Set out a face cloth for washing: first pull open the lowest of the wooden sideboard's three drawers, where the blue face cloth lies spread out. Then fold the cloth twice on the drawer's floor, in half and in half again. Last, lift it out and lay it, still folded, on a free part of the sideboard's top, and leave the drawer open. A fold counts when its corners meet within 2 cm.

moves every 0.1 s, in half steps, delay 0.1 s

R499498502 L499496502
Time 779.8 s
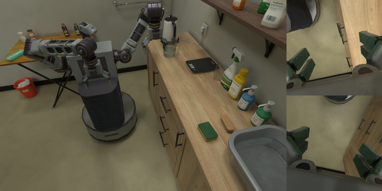C545 R428645426500600500598500518112e336605464 L511624476499600500598501518112e502601570

R499494502 L497494503
R496486501e504492499 L496486501e501490496
R496476501e501480498 L496476501e501478496
R497466503e501468498 L497466503e501466498
R499458502e503462497 L499458502e501460498
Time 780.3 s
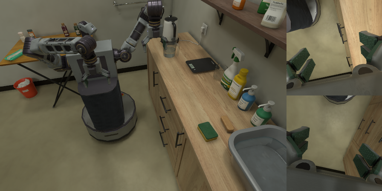C545 R428642426500600500598500518112e336603464 L511621476499600500598501518112e502599570

R499448502e506458498 L499448502e500454494
R498440501e508458500 L498440501e498452492
R496446501e506458500 L496444501e498454492
R496454501e504460499 L496454501e501458496
R497456503e503460497 L497456503e501458496
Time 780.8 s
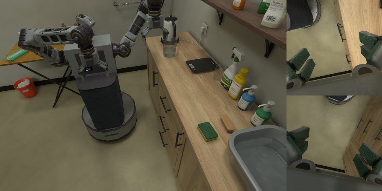C545 R428629426500600500598500518112e337592465 L511608476499600500598501518112e501587570

R499458502e503460497 L499458502e501458498
R499456502e504460499 L499456502e501456496
R496454501e504460499 L496454501e501456496
R496454501e504460499 L496454501e503458495
R496454501e504460499 L496454501e503458495
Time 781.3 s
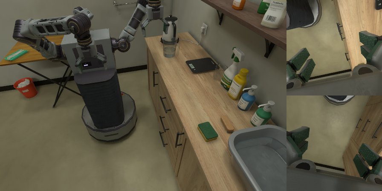C545 R428617426500600500598500518112e337580465 L511596476499600500598501518112e501576570

R499458502e503460497 L499456502e501458496
R499458502e503460497 L499456502e501456496
R497454503e503460497 L497452503e501456496
R496452501e504460499 L496454501e501456496
R496454501e506460498 L496454501e501456496
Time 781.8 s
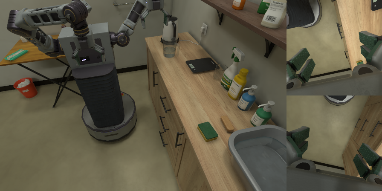C545 R428606426500600500598500518112e337569464 L511585476499600500598501518112e501565570

R499456502e506460498 L497456503e501458496
R499456502e504460499 L497456503e503458495
R497456503e503460497 L499456502e503458495
R497460503e501460498 L499458502e501458498
R496468501e501462496 L496466501e504460499
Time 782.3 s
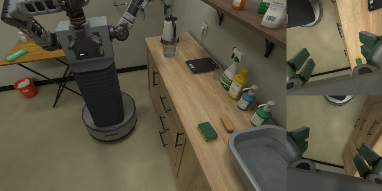C545 R428595426500600500598500518112e337557465 L511574476499600500598501518112e501553570

R496478501e503474495 L496476501e504472499
R496488501
hold
R499496502 L497496503
hold
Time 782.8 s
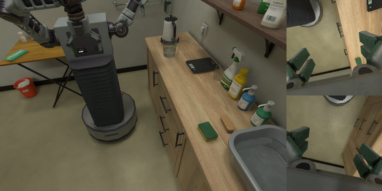C545 R428591426500600500598500518112e336552464 L511571476499600500598501518112e502548570

hold
hold
L499496502
L503496503
L507498504498498501500
L512500505496498501500
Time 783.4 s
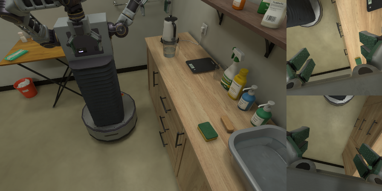C545 R428591426500600500598500518112e336552464 L511570476499600500598501518112e502548570

L519500507494498502500
L524502510492496502500
L528504511492496502500
L532508510492496502500
L538510510490496503500
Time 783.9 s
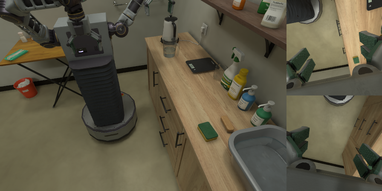C545 R428591426500600500598500518112e336552464 L517572477497600494598504521112e505552574

R496496501 L540512510490496503500
L544516510490494503500
L546520508488494503500e531540514
L546522508488496503500e535546513
L545528506488496503500e534548511
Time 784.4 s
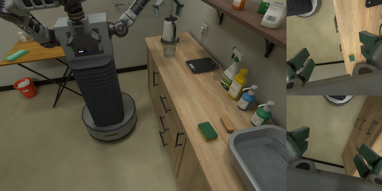C545 R428591426500600500598500518112e336552464 L529577479494599485596509525112e512560578

L546532502488496503500e533550507
L545536496488496503500e533552505
L542538493488498503500e534554501
L540540487487498504500e535558499
L536544482488500503500e535560492
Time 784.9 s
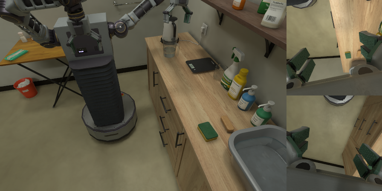C545 R428591426500600500598500518112e336552464 L542587478491596474595516526112e521574581

L530546475488500503500e534560486
L524548468488502503500e532558481
L519548464488502501500e531560477
L513546457490504501500e531558469
L506544448489506499500e529558463
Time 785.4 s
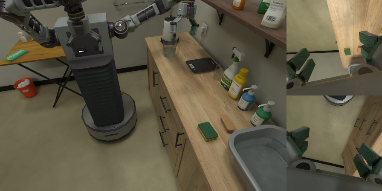C545 R428591426500600500598500518112e336552464 L550600470487592464595522523112e529590578

L500540442489506499500e526556459
L493538440489506499500e524554454
L486534435489508497500e522554452
L479528431488510495500e518544447
L472522429488510495500e518538445
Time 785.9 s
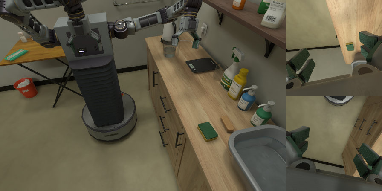C545 R428591426500600500598500518112e336551464 L550612454485589456596524515112e536605568

L467518426490510494500
L463510425490510493500
L459508428489512491500
L455500429489512491500e504520441
Re507500496 L451496430489512491500e502514441
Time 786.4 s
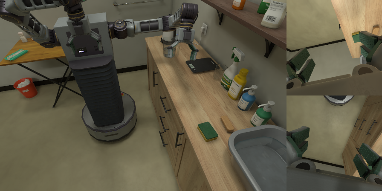C545 R428591426500600500598500518112e336551464 L542617434485585450598519503112e539613553

Re507504496 L449492435489510491500e499508444
Re507510496 L447490438489510489500e498508447
L448484442490512488500e498504447
Re507504496 L450482448490512488500e494500450
Re507506496 L449482452491510490500e493498454
